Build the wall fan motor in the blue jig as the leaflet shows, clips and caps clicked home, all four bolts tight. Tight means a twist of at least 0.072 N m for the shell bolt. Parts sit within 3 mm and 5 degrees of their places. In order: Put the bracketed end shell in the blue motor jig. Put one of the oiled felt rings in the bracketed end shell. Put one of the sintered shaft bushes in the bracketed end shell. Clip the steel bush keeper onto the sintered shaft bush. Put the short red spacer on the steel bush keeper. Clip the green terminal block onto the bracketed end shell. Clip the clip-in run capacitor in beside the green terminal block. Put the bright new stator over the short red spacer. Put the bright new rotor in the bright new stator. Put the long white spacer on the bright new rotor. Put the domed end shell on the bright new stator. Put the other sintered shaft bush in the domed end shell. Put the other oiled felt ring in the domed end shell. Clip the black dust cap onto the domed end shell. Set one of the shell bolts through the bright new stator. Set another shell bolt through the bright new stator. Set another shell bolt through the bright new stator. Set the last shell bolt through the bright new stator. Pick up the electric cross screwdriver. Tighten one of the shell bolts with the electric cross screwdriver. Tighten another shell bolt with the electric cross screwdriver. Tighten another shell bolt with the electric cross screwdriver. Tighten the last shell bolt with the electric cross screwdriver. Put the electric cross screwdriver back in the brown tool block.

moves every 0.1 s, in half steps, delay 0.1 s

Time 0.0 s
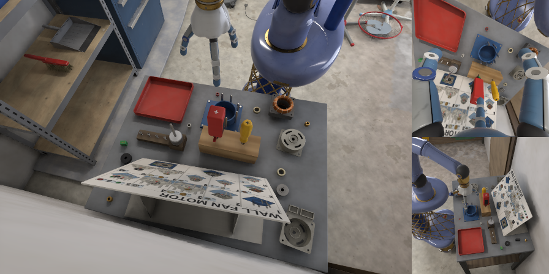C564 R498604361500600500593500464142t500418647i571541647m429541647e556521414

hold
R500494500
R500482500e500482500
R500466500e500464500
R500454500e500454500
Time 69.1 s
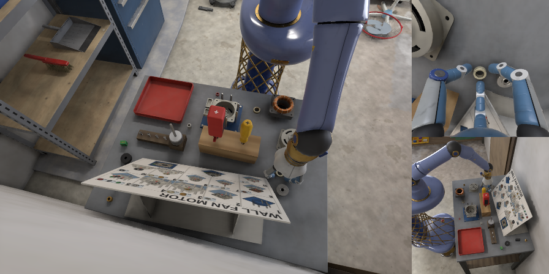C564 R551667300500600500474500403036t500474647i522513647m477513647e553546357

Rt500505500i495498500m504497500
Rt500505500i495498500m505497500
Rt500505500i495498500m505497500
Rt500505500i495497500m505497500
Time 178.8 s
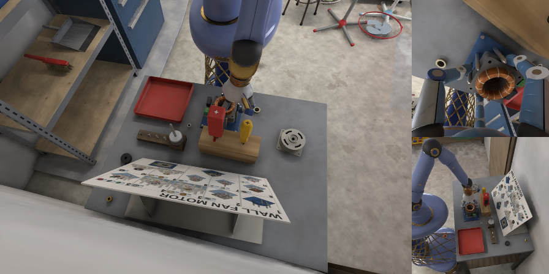C564 R515653353494600501403494524085t500469646i553529647m448529647e527517388

Ri508506500m492506500
Rt500487500i502502500m498502500
Ri498499500m502499500
Ri496498500m504498500
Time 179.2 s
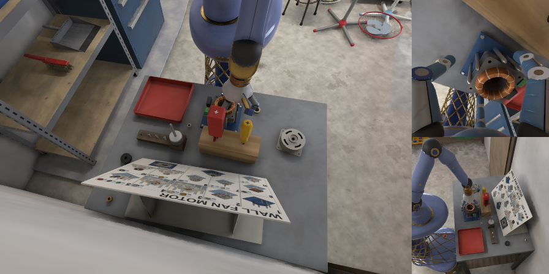C564 R515653353494600501403494524120t500441647i563536647m438536647e527517388

Ri496498500m504498500
Ri496498500m504498500
Ri496498500m504498500
Ri496498500m504498500
Ri496498500m504498500
Ri496498500m503498500
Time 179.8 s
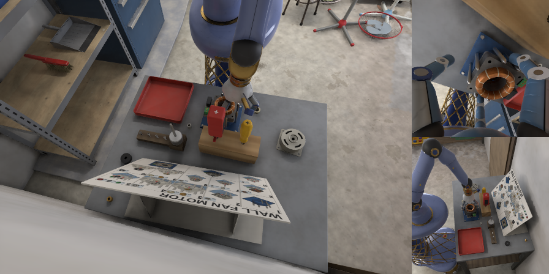C564 R515653353494600501403494524109t500440647i555532647m445532647e527517388

hold
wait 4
R500490500
R500472500
R502462501
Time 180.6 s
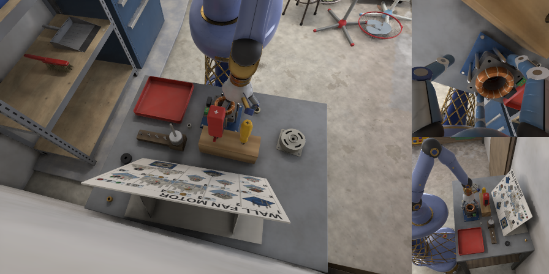C564 R515650353494600501403494524106t500440647i553531647m447530647e527516390

R503464499
R501476498
R501488498
hold
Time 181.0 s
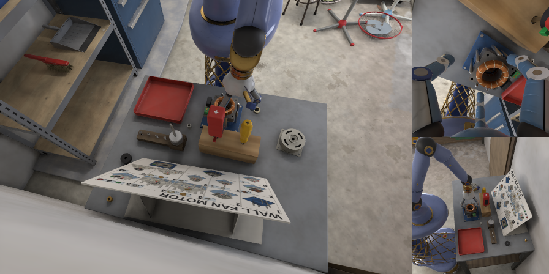C564 R515645353494600501403494524106t500440647i553531647m447530647e527513394

hold
hold
hold
R497478501t500503500i496498500m505497500
R490454501t500509500i491495500m510495500
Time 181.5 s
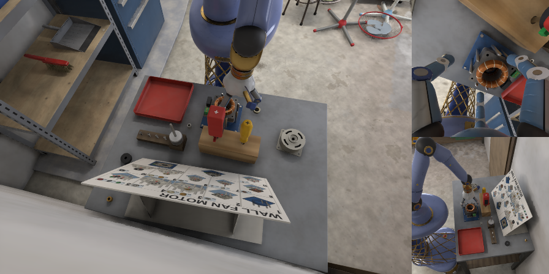C564 R515645353494600501403494524105t500440647i553531647m447530647e527513394

R465438498t500509500i490494500m510494500
R438436492501500498500t500508500i490494500m510494500
R412450488501502498500t500505500i490494500m510494500
R398468483499502497500t500505500i490494500m510494500
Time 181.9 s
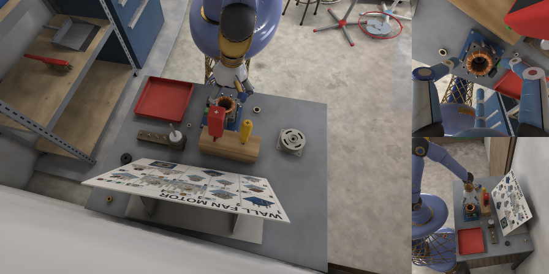C564 R506632352495600501403495524081t500450647i541524647m459524647e522507401

R393480473499502497500t500507500i490494500m511494500
R394482461499502497500t500511500i489494500m511494500
R403484448499502497500t500512500i489494500m511494500
R410484436499502497500t500513500i489493500m511494500
